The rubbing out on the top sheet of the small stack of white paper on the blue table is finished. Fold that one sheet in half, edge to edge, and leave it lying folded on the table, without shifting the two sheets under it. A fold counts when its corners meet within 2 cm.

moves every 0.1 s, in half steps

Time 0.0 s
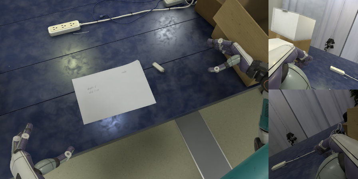C562 R575661374407535510506486599093t515490622i521603619m504605623r487605619l472601598e640717305 L455636289526552581589521458093t515510622i521397619m504395623r487394619l472398598e453692205

hold
Lt507496501i500497499m500499500
Lt534477501i501491496m500490498r500496499
Lt556447489i503477487m500481494r498486493l497496497
Lt552421469i505470479m500465482r497476485l494491493
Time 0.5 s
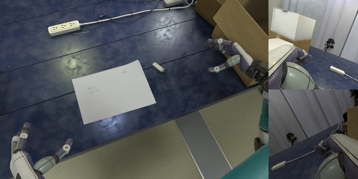C562 R575661374407535510506486599093t515490622i521603619m504605623r487605619l472601598e640717305 L455636289526552581589521458093t535499624i522391617m504390622r487392619l472398598e453692205

Lt517412454i504473478m501469481r496470477l491485487
Lt486432460r497478480l491485485
Lt479463478i501494493m500490491
Lt485487493m500493493
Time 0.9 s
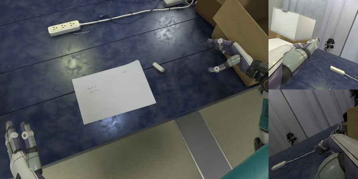C562 R575661374407535510506486599093t515490622i521603619m504605623r487605619l472601598e640717305 L455636289526552581589521458028t563400576i526360593m505355602r483360595l461381583e453692205

Lt492496500i501499498r499499498l499498497
Lt496498500i500500499
Ri501500500r500493502l500498501
Ri502500500m501500500r500464501l501481507 Lm500499499
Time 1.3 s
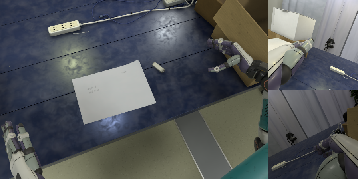C562 R575661374407535510506486599093t515490622i521603619m504605623r487604620l472601599e640717305 L455636289526552581589521458026t556396575i527360592m504350597r482359593l460379580e453692205

Rm502500500r501442485l504457503 Lt501500499m500501500
Rm502500500r503438464l509439482
Ri501500500r504460461l509451468 Lt500500499i500500501
Rr503483471l507473470 Lt499500500
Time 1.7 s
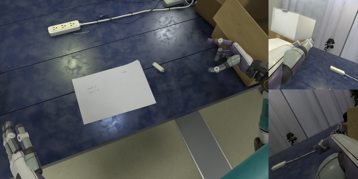C562 R575661374407535510506486599093t515490622i523603619m506605623r490536592l479540589e640717305 L455636289526552581589521458026t557396574i526360592m504351597r482359593l460379580e453692205

Rl503492483 Li500499500
Lm500500501
R479504503500498490500t500501500r500499497l501499497 L501506508499508506500
R448512506500494476500t500510502i500496501m500495501r500499497l501500497 L505518523496520514500m500499500
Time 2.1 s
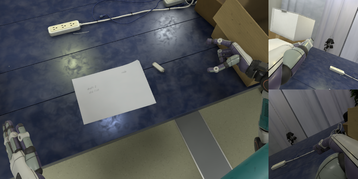C562 R573662375408538510505486599093t515490622i524603619m506605623r491532579l481532572e640717307 L455637290527553581587522456026t555396574i527359592m504351598r482359593l460379580e453692205

R428518509499490467500t500502500i500499500m500498500r500500499l501500499 L505528535493526517500
R424520511498490463500t500503500i500497501m500496500 L506532537495528519500
R424520509498490463500t500501499m500497500 L510534538495528521500
R422520508498490463500i500498501m500496500 L512536538495528521500
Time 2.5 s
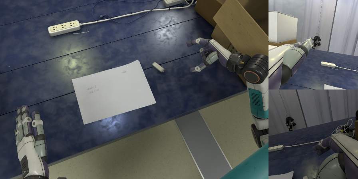C562 R557667377421561502494488599090t515495622i524600620m506601623r491531578l482532570e636708320 L457644298535561571572531438027t555396574i527359592m504350597r482359593l460379580e454694206

R422522508499490464500t500503500i500496502m500496500 L514538541493528519500
R424522509499488465500t500504500i500494502m500496500 L516542541493528519500
R424524509497490465500t500504500i500496501m500496500 L518542541495528519500
R424526509498490463500t500504500i500495501m500496500 L522542542495528519500
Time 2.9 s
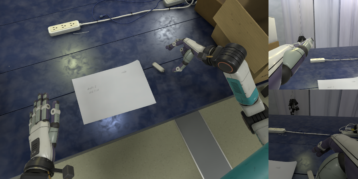C562 R541673378440580495483493598081t515499622i524595622m506596623r491532578l482532570e624698331 L461654306539570560551537423027t555396574i527359592m504350597r482359593l460379580e454694207

R424528509499490464500t500504500i500495501m500496500 L530546541495526519500
R426530509499490465500t500504500m500496500 L543548535495526519500
R426534507499490465500t500504500i500496501m500496500 L550550530495528519500
R428538507499490465500t500504500i500495501m500496500 L552550528493528519500
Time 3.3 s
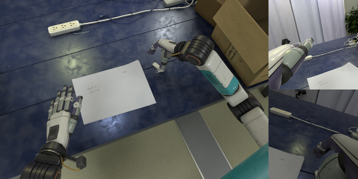C562 R525681380465593490474500597072t515504622i524590623m506591623r491532578l482532570e609688338 L469665314539578548528540413027t555396574i527359592m504350597r482359593l460379580e452693209

R430542508499490465500t500506500i500494501m500496500 L555548527493528519500
R434546506499490464500t500503500i500496500m500495500e435450512 L557548523495528519500
R443554503499490464500t500505500i500495500m500495500e452442513 L558548521495528519500
R457562504499490465500t500507500i500495500m500495500e456450508 L558548519495528519500
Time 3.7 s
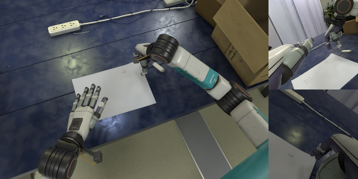C562 R512692382493599488468510594061t515509622i524584624m506586623r491532578l482532570e594678340 L481676319536586536502537407027t555396574i527359592m504350597r482359593l460379580e450691213

R475550504500492476500t500502500i500500499m500495500e468472499 L558548515495528519500
R491524503500496490500t500502500i500501500 L557550513493528519500
R500502498t500501500i500499500 L557548511493528519500
R502498498t500503500 L556548506495528519500
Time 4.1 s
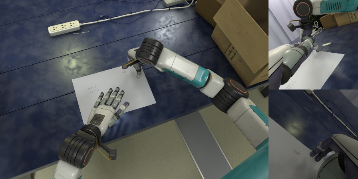C562 R509698382505599487466514593054t515513622i524582623m506581623r491532578l482532570e590674340 L494688322528593524477531408027t555396574i527359592m504350597r482359593l460379580e450691221

Rt500508499i500496500m500494499r500499498l501500499 L554548502495528519500
Rt500501500i500503500m500499500r500500499l501500500 L553548498495528519500
Ri500501500 L546550501495528519500
Rt500505499i500499500m500498499r500500499 L536552503493528519500
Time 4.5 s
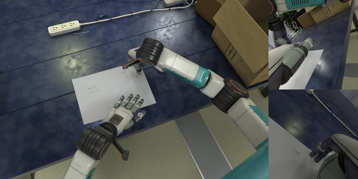C562 R509698382505599487466514593049t515516622i524582623m506579623r492531578l482532570e590674340 L505699322518597515454522414027t555396574i527359592m504350597r482359593l460379580e452694229

Rt501518496i499492500m500491498r500499496l501500497 L527556506493528519500
Rt500499500i500502500m500501500r499500500l500500501 L519560509495528519500
Ri500501500r500500501 L511544506496520516500
Rl500501502 L506518501
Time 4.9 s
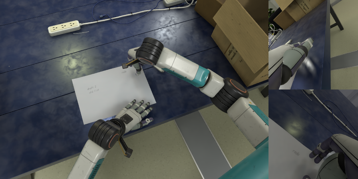C562 R509699383505599487466514593043t515520622i523580623m506577623r491531577l482532570e590674341 L509711324507599508435511424027t555396574i527359592m504350597r482359593l460379580e454697236

L501500496500502500500
L500498498
R502500502t500499500 L502500502500500500500
hold
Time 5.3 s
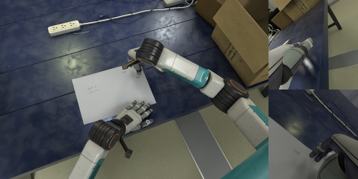C562 R509699382505599487466514593049t515516622i523580623m506580623r492531578l482533570e590674340 L509711323507599508435510425027t555396574i527359592m504350597r482359593l460379580e454697235

R500498500
hold
hold
L496496497
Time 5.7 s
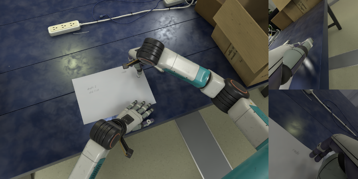C562 R510698382505599487466514593049t515515622i523580623m506580623r492531578l482533570e590674340 L509711323507599508435510425027t555396574i527359592m504350597r482359593l460379580e454697236

R498498498
R500498498
hold
hold
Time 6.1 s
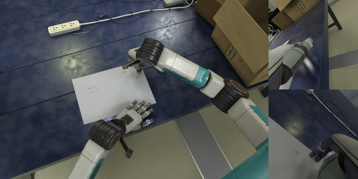C562 R509698382505599487466514593049t515515622i523580623m506580623r492531578l482533570e590674340 L509711323507599508435511425027t555396574i527359592m504350597r482359593l460379580e454697235

R506510527 L512512514
R512520552 L522522528
R510526540 L517518521
R504522511 L505508507
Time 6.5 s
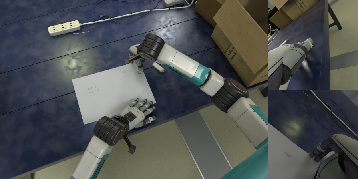C562 R511702389505599486466514593049t515515622i523580623m506580623r492531578l482533570e590674340 L511714327507599508435510425027t555396574i527359592m504350597r482359593l460379580e457699239

R500516498 L500506498
R500512500 L502506500
R500506500 L500504500
hold
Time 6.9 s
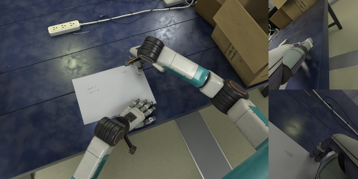C562 R511705389505599487466514593049t515515622i523580623m506579623r492531578l482533570e590675340 L512715327507599508435511425027t555396574i527359592m504350596r482359593l460379580e457700239

R499502504m501501500
R497502508
R497502510m501503501 Lm500501501
R497502510
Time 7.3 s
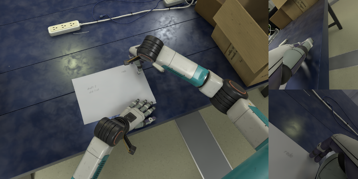C562 R510705391505599487466514593049t515515622i524579623m506578622r492531578l482533570e589674340 L512716327507599508435511425027t555396574i527359592m505349596r482359593l460379580e457700239

R497502510i500501499 Lm500501500
R497502508m500504500 Lm500502501
R499502506
R500502502m500505501
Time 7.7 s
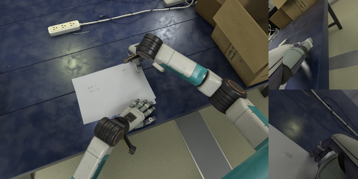C562 R510705393505599487466514593049t515515622i524580623m507579622r492531578l482533570e588673340 L511716327507599508435511425027t555396574i527359592m505350595r482359593l460379580e457700239

Lm500503503
Rm500505501 Lm499503504
Lm500504505
hold
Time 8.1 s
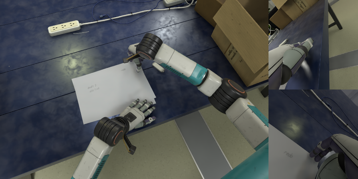C562 R510705393505599487466513593050t515515622i524580622m506580623r492531578l482533570e588673340 L511715327507599509435511425026t555396574i527359592m505351597r482359593l460379580e457700239

R508502501m500504501 Lm499502503
R521502507
R533502509
R537504510 Lm499502503
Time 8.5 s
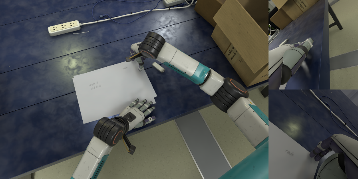C562 R513705395505599488466513593051t515515622i524580622m507582623r492531578l482533570e591674341 L511716327507599509435511425027t555396574i527359592m504350597r482359593l460379580e457700239

R537504510 L502492498
R533504511m499500500 L500480500
R523496508 L498468500m501501501
R512482504 L498464500m501499498e498494516
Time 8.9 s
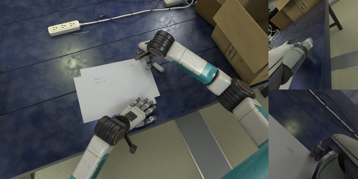C562 R520705397505599487466513593051t515515622i524580622m506582623r492531578l482533570e597675342 L512712327507599508435511425026t555396574i527359592m504352600r482359593l460379580e456699240

R500468500m500499500 L491474509505496497500m501498498
R498460498m500498500 L479496521514492490500
R502466502496508499500 L471518530521488485500m500499499
R505476505492520501500 L469528532525486482500
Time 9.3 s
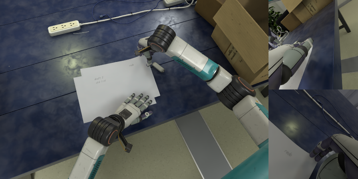C562 R520698396505599486468515593051t515515622i524580622m506581623r492531578l482533570e595672342 L508710331513598517440522423027t555396574i527359592m505350597r482359593l460379580e457701236

R503484509488528500500 L471534528525486482500m500499499
R502492512486532500500 L474540524523486483500m500501500
R502494512488532500500 L481534517518488489500m500501500
R502496510488532500500 L491516507
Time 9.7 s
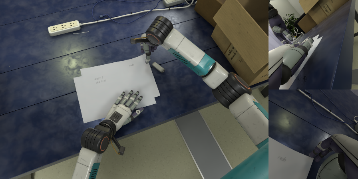C562 R520696398500597477487523596050t515515622i524580622m506581623r492531578l482533570e589667342 L503717337522592533451540422026t555396574i527359592m504350597r482359593l460379580e461706227

R502494512488532500500 L498502500502498498500m500499500
R500496512488530500500
R502498514488530500500
R502498514486530498500
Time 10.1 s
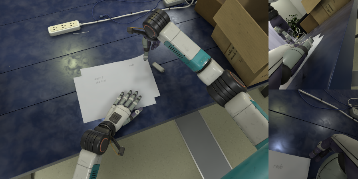C562 R520695401493594467512534593050t515515622i524580622m506581623r492531578l482533570e582661341 L502718337522591536453542422027t555396574i527359592m504350597r482359593l460379580e461707226

R502498512488532498500 Lm500500499
R500498512488532500500 Lm500499499
R502498510490524500500 L502500500
hold
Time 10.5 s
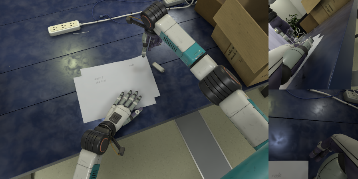C562 R520695404485590460532543585050t515515622i524580622m506581623r492531578l482533570e571649337 L502718337522591536453542422027t555396574i527359592m504349596r482359593l460379580e461707226

hold
hold
hold
hold
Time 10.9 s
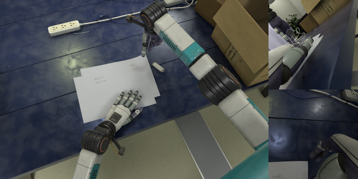C562 R520695404485591460533542584050t515515622i524580622m506581623r492531578l482533570e571648336 L502718337522591536453542422027t555396574i527359592m504349596r482359593l460379580e461707226

hold
R500498498
hold
L500498500
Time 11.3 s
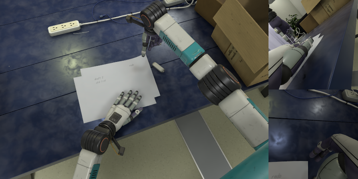C562 R520694404485591460533542585050t515515622i524580622m506581623r492531578l482533570e571649337 L502718337522591536453542422027t555396574i527359592m504349596r482359593l460379580e461707226

hold
R500502498 L500500498
R496516497500498500500 L505510495502496500500
R494530497500494500500e504508501 L509520491502494500500
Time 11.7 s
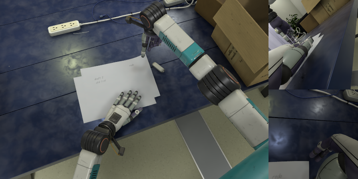C562 R520696404485591460532542585050t515515622i524580622m506581623r492531578l482533570e571650337 L502719337522591536454542422027t555396574i527359592m504349596r482359593l460379580e462707225

R496534497e510512503 L509520495500496500500
R504532503e510512503 L504514501
R502518500e506508501 L502510500
L502510498
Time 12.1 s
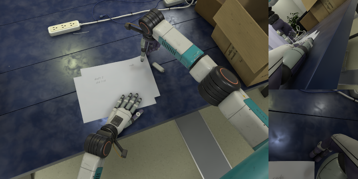C562 R519703403486591460530542585050t515515622i524580622m506580623r492531578l482533570e572652338 L503723337521591537456542421027t555396574i527359592m504349596r482358593l460379580e463709224

R497496491
R495496481 Lt501500500r500501500
R493496479 L500504500
R489496478 L498504500i501501501r501501500
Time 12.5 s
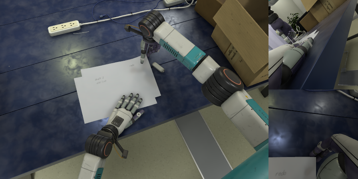C562 R519702400486591460531542585050t515515622i524580622m506580623r492531578l482533570e577655339 L504723337522590537456543421027t556396574i526359591m504349596r482358592l460379580e464709224

R489494478 Lt500500501r501501501
R491496478t500501500i500497501m500498500 L496502499t499500501i501501500
R494494487t500504500i500495501m500495500 Li500502501r500502502
R499490496t500506500i500494500m500495500 Lt500501501m499501501r500501502
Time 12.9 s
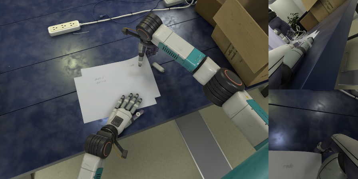C562 R517701396486591460530542585047t515516622i524578623m506578623r492531578l482533570e578658340 L504723337522590537456543421027t557396574i527359591m505349595r483358592l460379580e464709224

R502488498t500508500i500495500m500494500 L500502500
R502488500t500509500i500493500m500494500 Lt500501501i499503503m499502501r500501503
R500490500m500494500 Lt499500501i499503504m500503502
R500492500t500508500i500493500m500494500 Lt498500501
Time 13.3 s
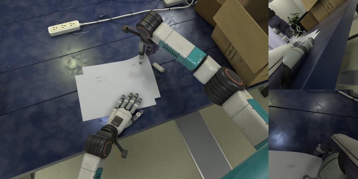C562 R517699396486591460530542585030t515525622i524570623m506571623r492531578l482533570e578656340 L504723337522590537456543421026t556396574i527361592m504350596r483358593l460379580e464709224

R500494500t500509500i500492500m500492500 Li499503504m500502502r500501501
R500494500t500504500i500493499 Lt499500501i499502503r500501501
R500492498t500504500i500493499m500494500 Lt499500501m500501502
Rt500504500m501494500 Li500501502r500500499
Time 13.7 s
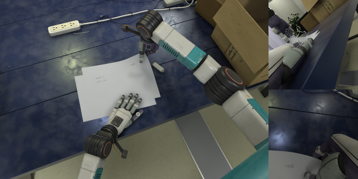C562 R517698396486591460530542585016t515532622i524562623m506564623r492531578l482533570e578656340 L504723337522590538456544422026t555396575i527361593m504351597r483359593l460379580e464709224

R502496500m501494500 Lt500499500m501501503r500501500
Rt500504500i500497500m500494500
Rt500505500i500496499m500494500 Lt501500500r500500501
Rt500505500i500495499m500494500
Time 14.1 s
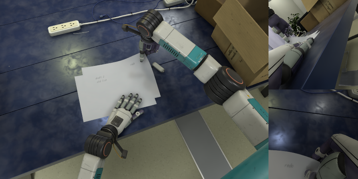C562 R517697396486591460530542585005t515537622i524558622m506556623r492531578l482533570e578656340 L504723337522590538456544422027t556397574i527360592m504350597r483359593l460379580e464709224

Rt500505500i500496499m500494500 Lm501501501
Rt500505500i500497499m500494500 Lt496498500r500500499
Rt500505500i500496499 Lt497499500i499501501m501501500r500499499
Rt500506499i500496499m500496499 Lt498500500r500499498
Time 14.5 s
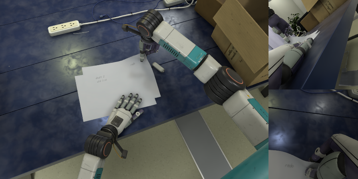C562 R517697396486591460530542585000t515540623i524553621m507551624r492531578l482533570e578656340 L504723337522590538456544422026t554395574i527360592m504350597r482358592l460379580e464709223

Rt500508499 Lt498500500
Rt500505498i500499500m499495498 Lt503501500m500501500
Rt500510496i499497499m499493497r500500498l501500499 Lt501500500
Rt501515493i498495498m498490495r500499496l501499496 Lt502500500m500503502
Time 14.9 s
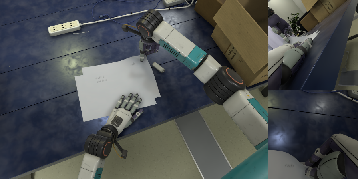C562 R517697396486591460530542585000t515541624i524552620m507551625r492531578l482533570e578656340 L504723337522590538456543421026t555396574i527360592m504350596r482357591l460379580e464709224

Rt501517493i498494498m498490495l502499496 Lt502501500
Rr500499496l502499496 Li499502502
Rr500499496l502500496 Lt502501500m500504504
Rr500499496l501499496 Lt500500501
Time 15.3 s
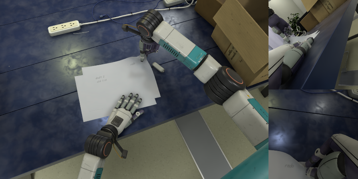C562 R517697396486591460530542585000t515541623i524551620m505550624r492530574l483531565e578656340 L504723337522590538456543421026t556396574i527360592m504351596r482357591l460379580e464709224

Rr500499496l501499496 Lm501504505
R500498500502498500500r500499496l500499496
R501490494512492504500r500499496 Lt502501500m501504506
R504480484521484505500r500499496l500500497 Lt500501500m500503505
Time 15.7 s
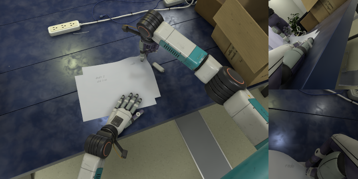C562 R517696396486592463528539588000t514541623i524551620m505550624r492529569l483530560e581658341 L504723337522590538456544422026t557396574i527360592m505351597r482357591l460379580e464709224

R508476477525480508500r500499496 Lm500503504
R508478475527480508500r500500496l501501498 Lt499500500i500501502m500503503
R508482473527480508500
R510482471527480508500r500500497
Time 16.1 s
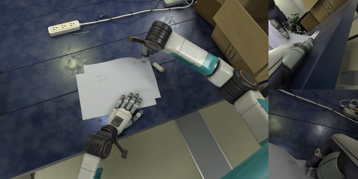C562 R519692392485597479514523596000t514541623i524551620m505550624r492528566l483531557e596665344 L504723337522590538456544422027t556397574i526360593m505350597r482357591l460379580e464709224

R510486471525478508500r500500497 Lt498499500
R510488471525478508500
R513492470527480508500 Lt498499500i501501501
R513494468527480508500l500500501 Lt499500500
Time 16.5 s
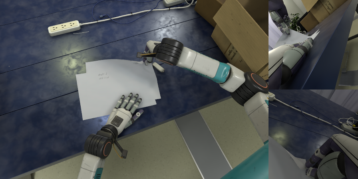C562 R521689385481598499495500600000t514542623i524551620m505550624r492528564l484531556e608670345 L504723337522590538456544422026t555396574i526360592m505350597r482357591l460379580e464709224

R513496470527480506500 Lt499500500m499503503
R513500470527480506500
R513502470525478508500e555514494 Lt501500501
R515504470525478508500 Lt502500501
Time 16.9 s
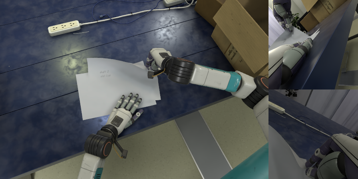C562 R524689379474595516480479596000t514542623i524551620m505550624r492528564l483531556e620675344 L504723337522590538456543421026t554396574i526360592m505350596r482357591l460379580e464709224

R515504470527480508500 Lt501500500m499503504
R513508470527480508500 Lt501501500
R512510472527480508500 Lt501501500
R514512472527480508500 Lt500500501i501501501
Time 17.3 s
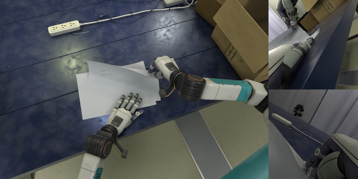C562 R526690373465589530468458585000t514542623i524551620m505550624r492528564l483531556e632679341 L504723337522590538456543421027t556397574i526360592m505350597r482357591l460379580e464709224

R512514472527478508500 Lt499499500
R512516474527478508500
R512518476527480508500 Lt501500500i501501501
R512518476527480508500e546514475 Lt502501500
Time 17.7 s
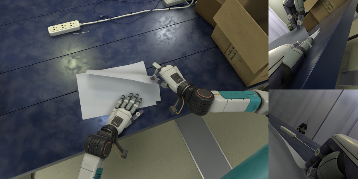C562 R528693368454579542459440569000t514542623i524551620m505550624r492528564l483531556e643684335 L504723337522590538456543422026t556396574i527360592m505350597r482357591l460379580e464709224

R512520477527480508500 Lt501501500
R509524479527480508500
R507526479527478508500 Lt499500500
R507526483525480506500 Lt498499500
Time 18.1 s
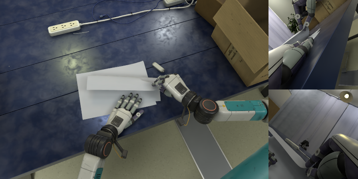C562 R530698363443566549454425547000t514542623i524551620m505550624r492528564l483531556e652689328 L504723337522590538456543422027t556396574i527360592m505350597r482357591l460379580e464709224

R506518489516488504500 Lt501500500
Lt500500501
Lt499500501m499503504
R500498502500500500500
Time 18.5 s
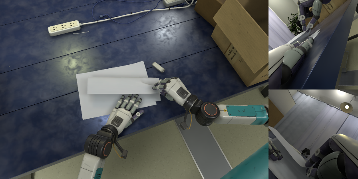C562 R531700362439562550453421539000t514542623i524551620m505550624r492528564l483531556e654691325 L504723337522590538456543422026t556396574i527360592m505350597r482357591l460379580e464709224

Lt499500500
Lt501500500
Lt499500500m499503504
L500506500498500500500
